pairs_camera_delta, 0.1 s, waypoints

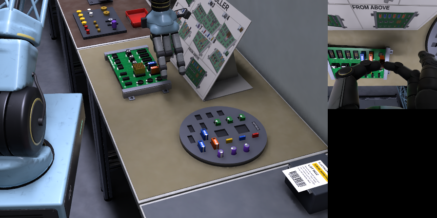R -6 -172 1526, 2 81 58, 34 54 -77, 6, tips 0 -16 158, 30 103 172, 0 13 160, -30 102 172. Camera 919, 0 -79 -62

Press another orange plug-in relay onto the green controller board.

position x=-10 y=-12 z=+29 rotation rx=+0.4 ry=-1.3 rz=-1.1 grip=-6 thumb thumb_x=+0 thumb_y=+3 thumb_z=-2 index index_x=+0 index_y=-2 index_z=+1 middle middle_x=+0 middle_y=-4 middle_z=-2 ring ring_x=+0 ring_y=+0 ring_z=+0
